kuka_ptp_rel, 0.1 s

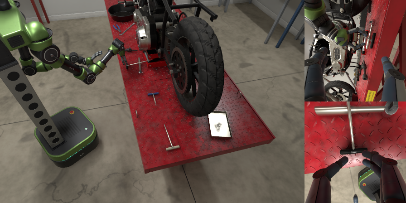R joints -6 26 88 24 -80 129, 680 -132 783, 16 -11 -98, -56 -83 1, 33, tips 0 -26 145, 12 24 147, -12 24 146. L joints -22 -15 113 15 -43 -18, 533 -14 809, 82 -56 10, 8 -6 -99, 126, tips 0 75 146, 12 -73 147, -12 -74 146. Torso joints 478. Base. Camera -156 -1314 1906, 46 46 -76, 72 -69 2

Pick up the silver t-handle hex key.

R: PTP_REL {A1 0.66, A2 1.71, A3 -3.33, A4 0.52, A5 1.19, A6 -1.31}
R: GRIP(33.2)
